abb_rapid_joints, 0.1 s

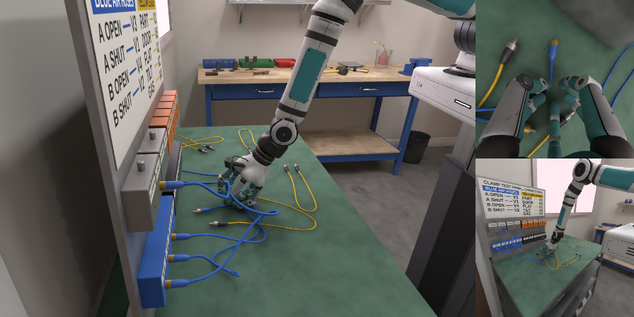R joints -7 62 101 14 -16 100, 686 55 26, 55 -1 -83, -27 -95 -17, 34, tips 0 -24 146, 23 -7 146, 14 20 147, -15 21 147, -23 -8 145. Torso joints 849. Base. Camera 662 797 520, 0 -90 -45, -100 -1 1
MoveAbsJ [-6.5,61.5,101.0,14.2,-16.5,100.4], vmax, fine, tool0;
g_MoveTo 33.6;
Set_thumb [0.0,-23.8,146.5];
Set_index [22.8,-7.3,146.5];
Set_middle [14.1,19.7,146.7];
Set_ring [-15.3,21.4,147.2];
Set_little [-23.2,-8.0,144.6];
Set_torso [849.5];
Set_base [0.0,0.0,0.0];

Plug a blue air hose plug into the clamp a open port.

MoveAbsJ [-6.0,59.1,102.7,9.3,-15.4,102.9], vmax, fine, tool0;
g_MoveTo 41.4;
Set_thumb [0.0,-28.3,146.5];
Set_index [27.3,-8.8,146.5];
Set_middle [17.1,23.2,146.7];
Set_ring [-18.7,26.4,147.7];
Set_little [-42.2,-4.8,148.8];
